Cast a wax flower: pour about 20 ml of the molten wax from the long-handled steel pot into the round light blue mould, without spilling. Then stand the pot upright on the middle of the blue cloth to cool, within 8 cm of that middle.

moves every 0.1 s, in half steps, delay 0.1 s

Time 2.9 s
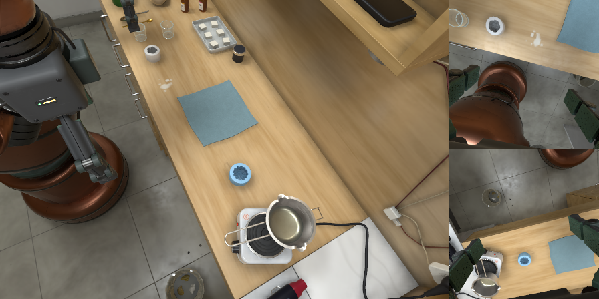C563 R456587297500600500455500589138e387564260 L446602399500600500545500411138e408577470

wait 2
R502500500498500500500
R508502501496500500500
R516506500492500499500
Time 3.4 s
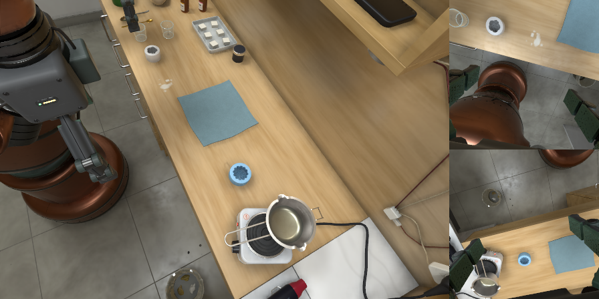C563 R457587297500600500455500589138e387564260 L446602399500600500545500411138e408577470

R524510498490500499500
R530514499488498499500
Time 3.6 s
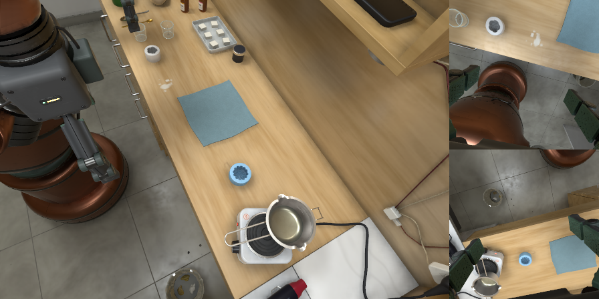C563 R458588297500600498455502589138e388563261 L446603399500600500545500411138e408577470

R536518500484498498500 L498498502
R544520498480498496500e540496506
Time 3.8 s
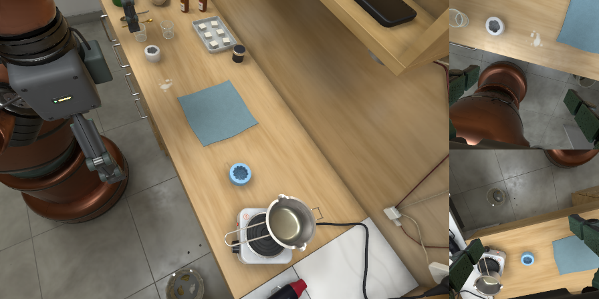C563 R460589297500600495455505589138e390563262 L446603399500600500545500411138e408577470

R552524499478498496500e547498509
R559528498477496494500e554500507
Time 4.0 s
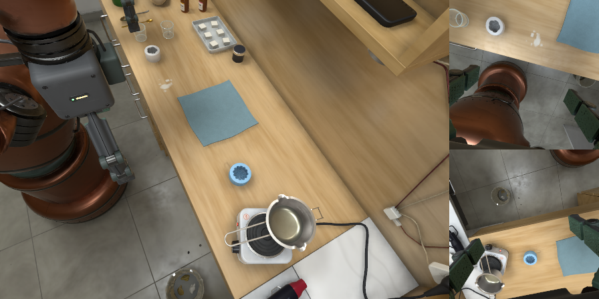C563 R463590297501599490454509588138e393562263 L446602399500600500545500411138e408577470

R564532498477494494500e557500512
R570536499475492493500e559502512
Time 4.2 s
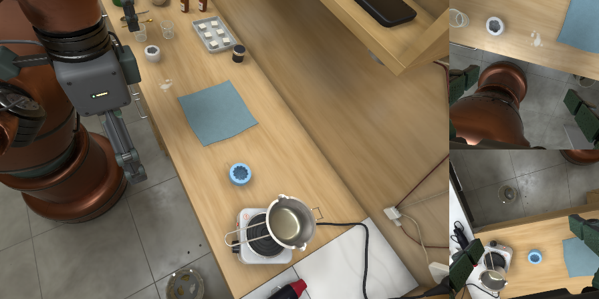C563 R468593297502599483454516587138e398562263 L446602399500600500545500411138e408577470

R574538499473492493500e565506513
R578544500471490491500e569512511
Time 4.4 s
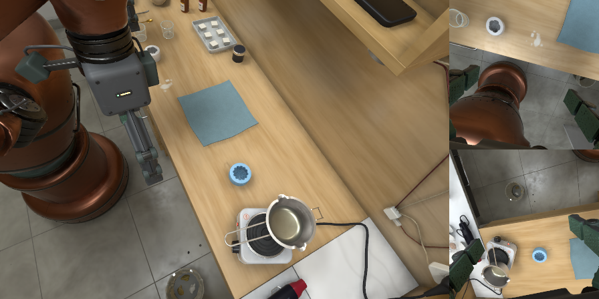C563 R474595297504597476452523585138e402562264 L446602399500600500545500411138e408577470

R582548500471490489500e571518509
R584552502473488487500e572524507
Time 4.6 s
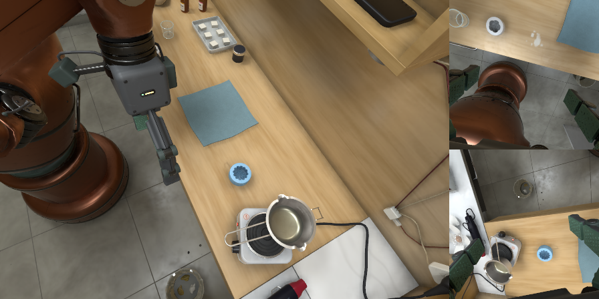C563 R480599297506595468451531582138e408562266 L446602399500600500545500411138e408577470

R586556503473486487500e572528505
R588560505475484487500e572536501
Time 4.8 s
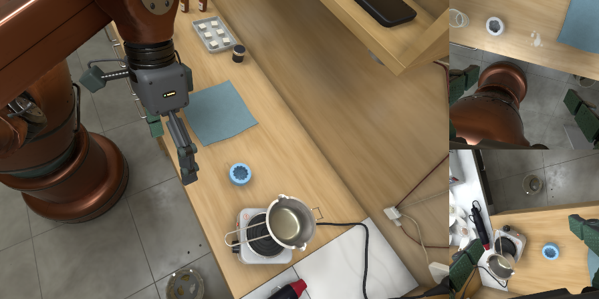C563 R487603297510591461449539577138e414564267 L446602399500600500545500411138e408577470

R586564505475482485500e571542497
R584566504478482484500e567550493
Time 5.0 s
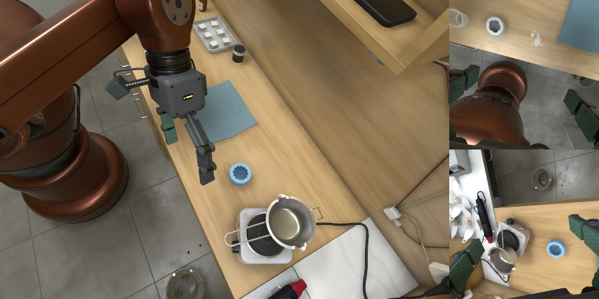C563 R494608297515588454448546572138e420566268 L446602399500600500545500411138e408577470

R580568504480480482500e562558488
R578568504482480482500e558564486
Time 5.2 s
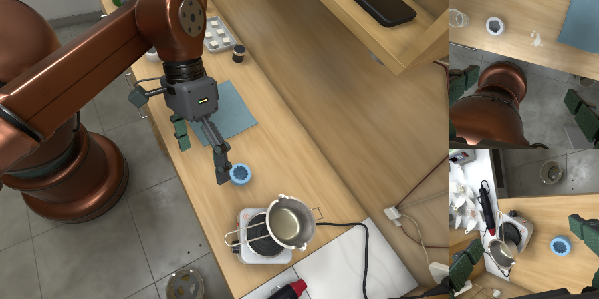C563 R502613298520584449446553566138e426570268 L446602399500600500545500411138e408577470

R574568501484480480500e552570481
R568568499486480480500e545574476
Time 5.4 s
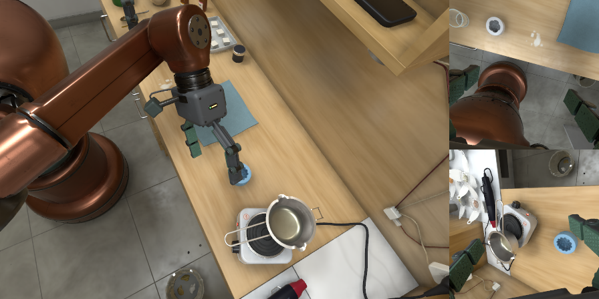C563 R508619298527580446445559560138e431574267 L446602399500600500545500411138e408577470

R561564496488480479500e535578469
R553562491488482479500e527578467
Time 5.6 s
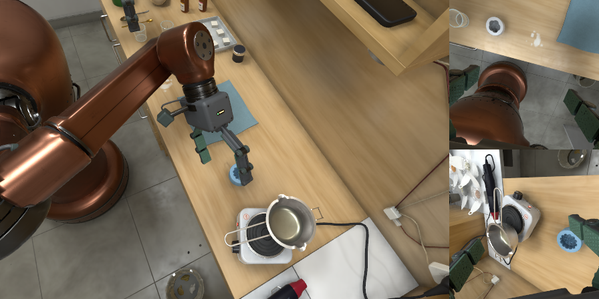C563 R514625298534576444446564554138e435579266 L446602399500600500545500411138e408577470

R546556487490482477500e518578464
R538552482490484475500e508576461
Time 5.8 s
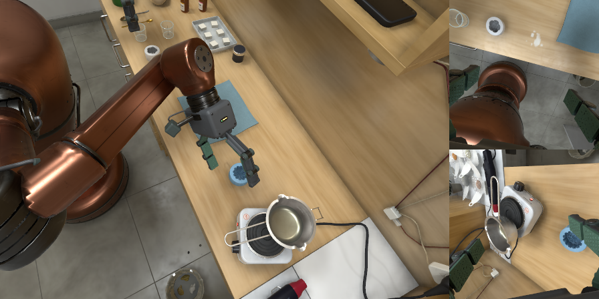C563 R519630298541572444447569549138e438585264 L446602399500600500545500411138e408577470

R530542477492486475500e496574457
R523536472492488475500e490568459
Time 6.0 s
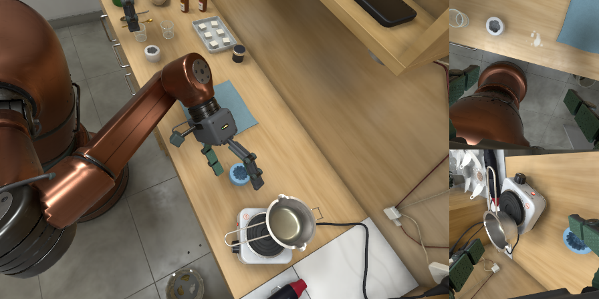C563 R523635297548567444449574544138e439591261 L446602399500600500545500411138e408577470

R515526469490490475500e482562458
R508518465488490475500e474554459
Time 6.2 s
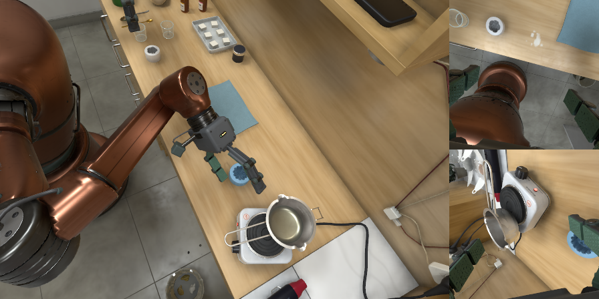C563 R525638294555562444453578541138e438597257 L446603399500600500545500411138e408577470

R500510462488492475500e468546461 L498500500
R496504459486492477500e464540462
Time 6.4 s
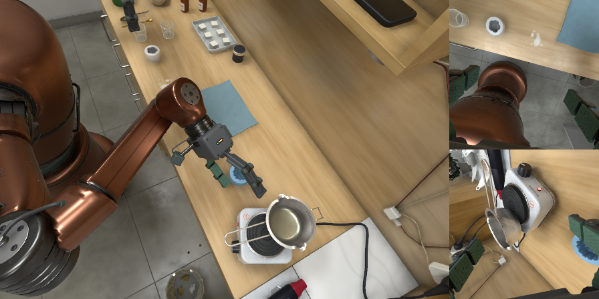C563 R526640292560557444458582538138e437602254 L446602399500600500545500411138e408577470

R490496461486494477500e461528466
R484488462484494476500e461522470
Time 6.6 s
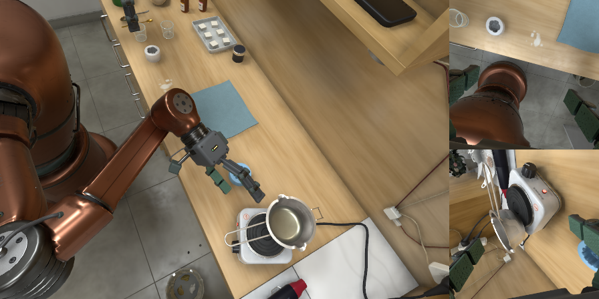C563 R526641288565550444463586534138e434605251 L446603399500600500545500411138e408577470

R479484466482494476500e459512472
R477482470482494478500e460510474
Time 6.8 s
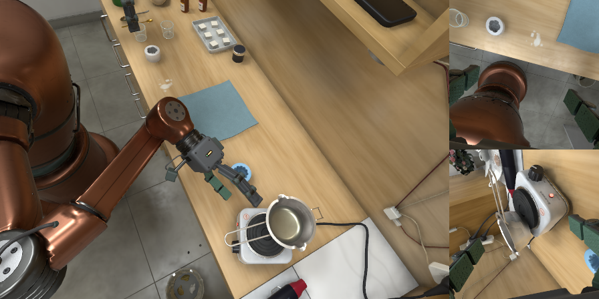C563 R525640285570544443468590530138e430607248 L446603399500600500545500411138e408577470

R475478473482496480500e464504478
R474476475484496482500e464502480
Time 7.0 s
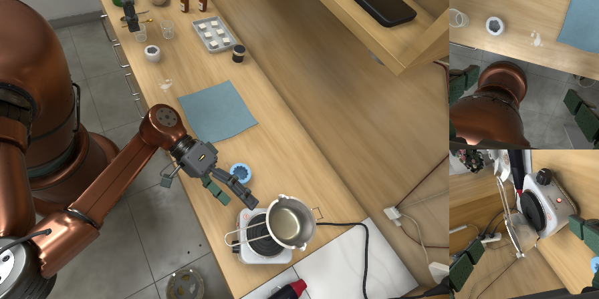C563 R523639282573536442474593524138e427608246 L446602399500600500545500411138e408577470

R474474479486496482500e464496482
R474472483486496482500e466496482
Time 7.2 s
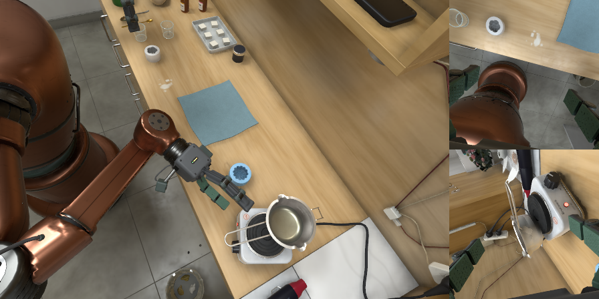C563 R521637280576529442478596520138e424609244 L446603399500600500545500411138e408577470

R473470485485496484500e467494485
R475472489485496486500e471492487
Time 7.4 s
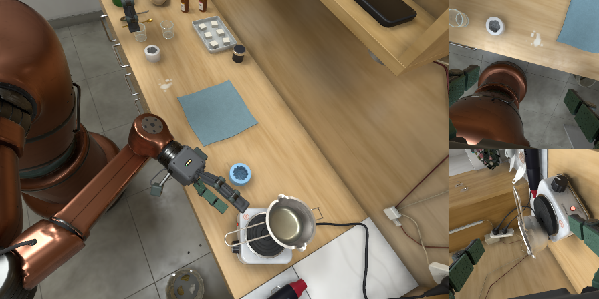C563 R519635279578523442483597516138e421608242 L446603399500600500545500411138e408577470

R479476490487496489500e473492489
R481478494489496489500e477492492
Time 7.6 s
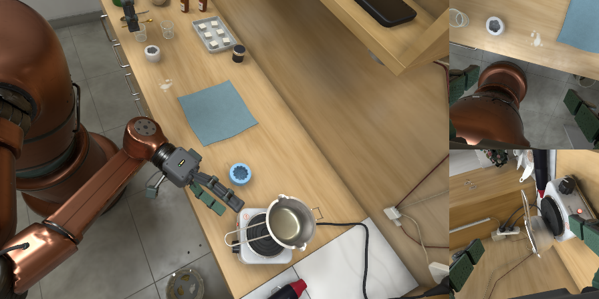C563 R517632278580517442487598512138e418608241 L446602399500600500545500411138e408577470

R482478496491496491500e481492494
R484480496493498491500e484492494
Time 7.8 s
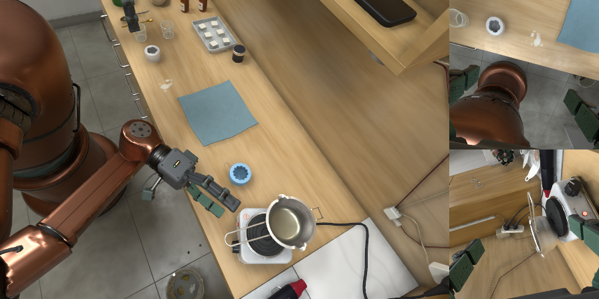C563 R515631277581513443490599508138e416607240 L446603399500600500545500411138e408577470

R488484497495498493500e488494497
R492490499e492496497
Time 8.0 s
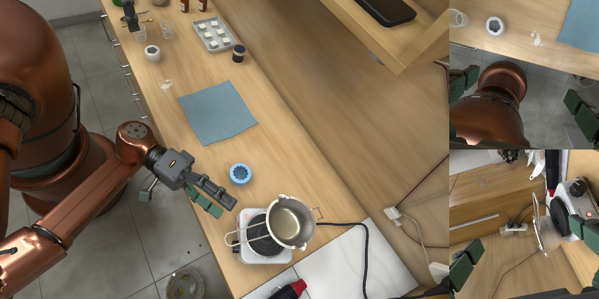C563 R514629277582510443492600506138e415607240 L446602399500600500545500411138e408577470

hold
hold
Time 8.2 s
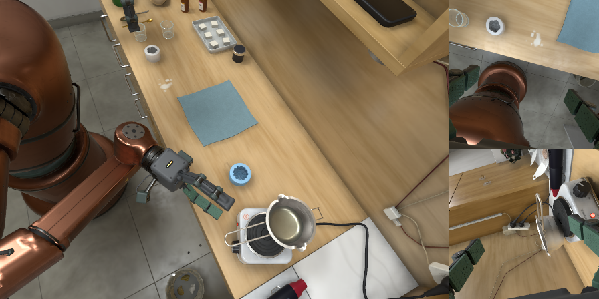C563 R513628276582508443494600505138e414606240 L446602399500600500545500411138e408577470

hold
R498498500
R498498500498500500460
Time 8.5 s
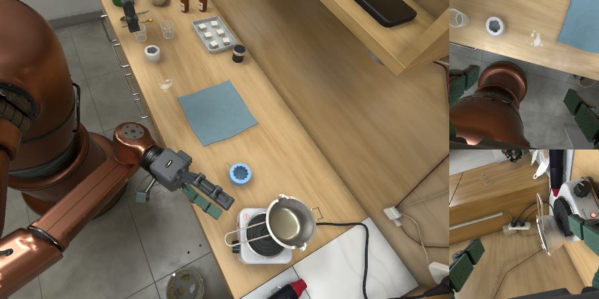C563 R513628276582508443494600504138e414606240 L446603399500600500545500411138e408577470

R500500498498498498460
R503504494498496498460
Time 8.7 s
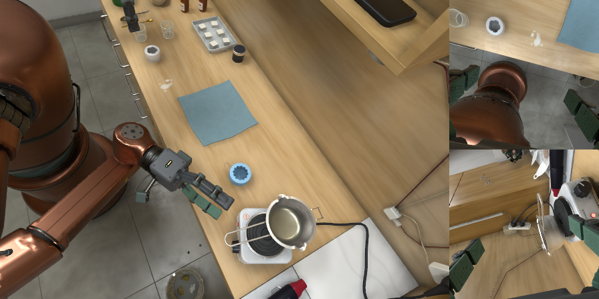C563 R513628276582507443494600504137e414606240 L446602399500600500545500411138e408577470

R509510489498494496460e488514495
R516514485496494496460e487516491
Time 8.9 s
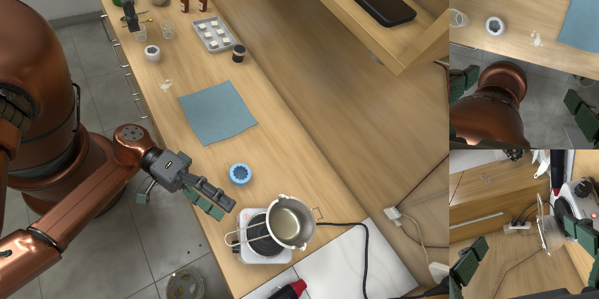C563 R513628276583506444495600504123e413606239 L446603399500600500545500411138e408577470

R522516482496494496460e489522491
R526518479496494496460e489526491
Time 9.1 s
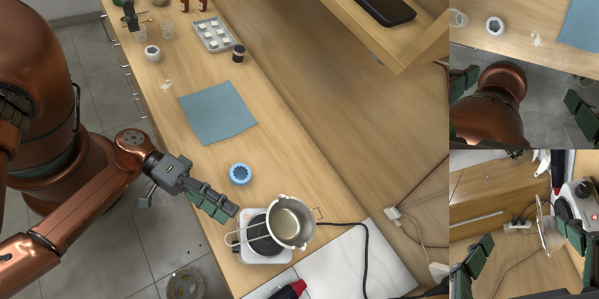C563 R515629275584505446496600503105e412608239 L446602399500600500545500411138e408577470

R526520479496494496460e487530489
R526520477496494496460e489534491
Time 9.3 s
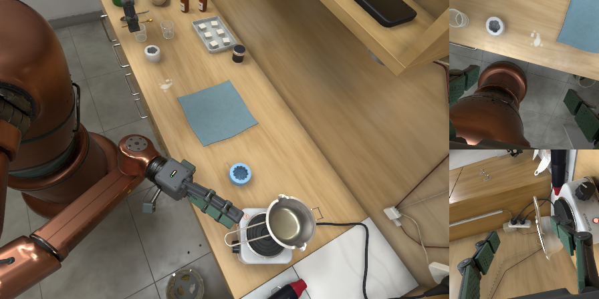C563 R517631273585503447497600501087e411609238 L446603399500600500545500411138e408577470

R528520477496494496463e487534489
R528520477498492496500e485538490
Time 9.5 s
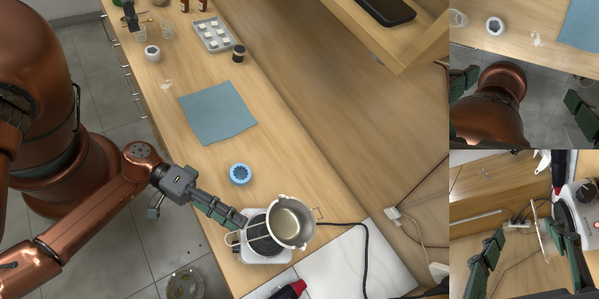C563 R519633271585501448499600500068e411612237 L446603399500600500545500411138e408577470

R530520479e493532493
R530520481
